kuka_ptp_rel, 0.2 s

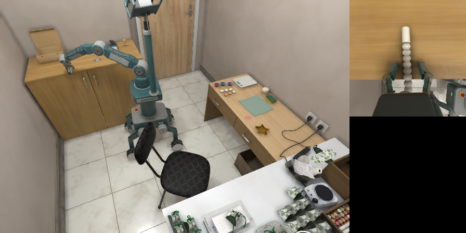R joints 17 54 59 -38 56 82, 673 -305 199, 9 -57 -82, -98 -18 1, 45. Base. Camera 79 1562 1249, -16 -68 -72, -97 23 -1

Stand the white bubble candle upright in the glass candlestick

PTP_REL {A1 0.38, A2 0.93, A3 -0.76, A4 -0.03, A5 -0.35, A6 -0.21}
